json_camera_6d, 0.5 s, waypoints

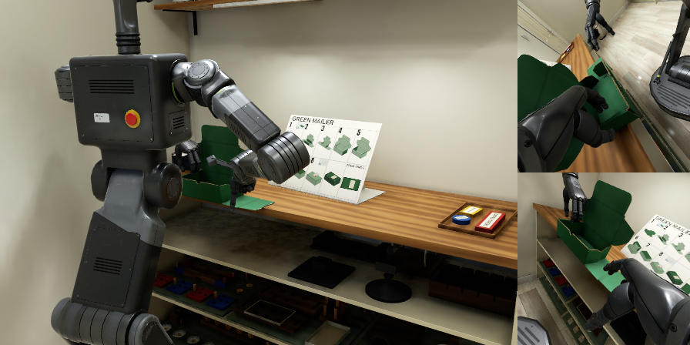R -77 84 1625, -19 84 51, 13 -49 86, 96, tips 15 -12 123, 24 106 124, 6 106 125, -10 40 66, -21 39 59. L -272 -11 1905, 8 95 30, -79 -12 60, 41, tips 15 -19 125, 23 -75 125, 6 -75 126, -10 -40 66, -22 -39 60. Base. Camera 1367, -3 -97 -25
{"right": {"position": [-0.077, 0.084, 1.625], "rotation": [-0.973, -0.231, 0.010, 0.126, -0.495, 0.860], "gripper": 0.096, "thumb": [0.015, -0.012, 0.123], "index": [0.024, 0.106, 0.124], "middle": [0.006, 0.106, 0.125], "ring": [-0.010, 0.040, 0.066], "little": [-0.021, 0.039, 0.059]}, "left": {"position": [-0.272, -0.011, 1.905], "rotation": [-0.609, 0.286, -0.740, -0.789, -0.123, 0.601], "gripper": 0.041, "thumb": [0.015, -0.019, 0.125], "index": [0.023, -0.075, 0.125], "middle": [0.006, -0.075, 0.126], "ring": [-0.010, -0.040, 0.066], "little": [-0.022, -0.039, 0.060]}, "base": [0.000, 0.000, 0.000]}

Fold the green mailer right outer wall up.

{"right": {"position": [-0.095, 0.102, 1.627], "rotation": [-0.990, -0.118, 0.073, 0.128, -0.568, 0.813], "gripper": 0.096, "thumb": [0.015, -0.012, 0.123], "index": [0.024, 0.106, 0.124], "middle": [0.006, 0.106, 0.125], "ring": [-0.010, 0.040, 0.067], "little": [-0.021, 0.039, 0.059]}, "left": {"position": [-0.236, -0.009, 1.886], "rotation": [-0.592, 0.300, -0.748, -0.802, -0.123, 0.585], "gripper": 0.057, "thumb": [0.015, -0.009, 0.125], "index": [0.023, -0.084, 0.125], "middle": [0.006, -0.084, 0.126], "ring": [-0.010, -0.040, 0.066], "little": [-0.021, -0.039, 0.059]}, "base": [0.000, 0.000, 0.000]}
